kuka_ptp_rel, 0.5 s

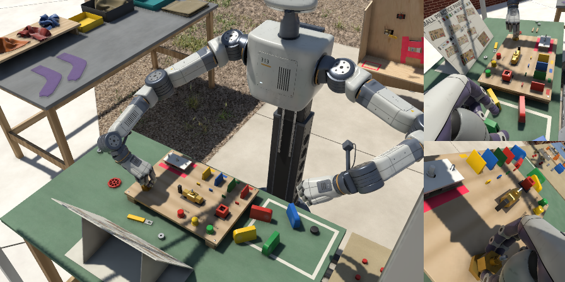R joints 67 35 -74 43 112 -87 -106, 607 -293 918, 0 0 -100, -30 95 0, 23, tips 15 27 124, 24 65 125, 6 65 125, -10 40 63, -21 39 57. L joints 62 73 -59 95 124 -74 -24, 470 302 1100, -38 -32 -87, -65 76 0, 14, tips 15 -26 125, 15 -67 126, 7 -43 74, -10 -40 66, -21 -39 59. Torso joints 788. Base. Camera 1295 532 2013, -61 -44 -65, -57 82 -3

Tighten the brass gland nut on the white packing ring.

R: PTP_REL {A1 -3.92, A2 17.08, A3 -4.54, A4 30.76, A5 -8.31, A6 37.60, A7 55.94}
R: GRIP(5.9)
R: SET_index({index_x -0.2, index_y -1.1, index_z 0.0})
R: SET_middle({middle_x 0.1, middle_y -1.0, middle_z 0.6})
R: SET_ring({ring_x 0.2, ring_y 0.9, ring_z -4.8})
R: SET_little({little_x -0.5, little_y 0.8, little_z -2.8})
L: PTP_REL {A1 -0.09, A2 -0.06, A3 -0.03, A4 -0.24, A5 0.05, A6 -0.03, A7 -0.22}
L: GRIP(13.5)
